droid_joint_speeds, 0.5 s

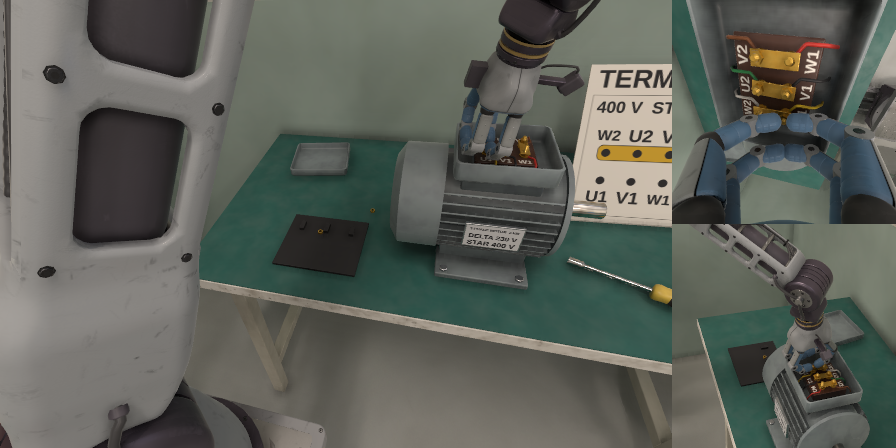R joints 36 23 96 16 59 130, 804 -281 228, 17 16 -97, -98 -11 -19, 5, tips 19 -10 131, 18 11 130, -18 6 130, -18 -6 130. Torso joints 305. Base. Camera 275 -214 535, 70 24 -68, 25 -96 -7

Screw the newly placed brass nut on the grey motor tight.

[-0.05, -0.06, 0.10, -0.07, -0.21, 0.74, 1.00, 0.000, 0.000, 0.000, 0.000, 0.000, 0.000, 0.000, 0.000, 0.000, 0.000, 0.000, 0.000, 0.000, 0.000, 0.000, 0.000]
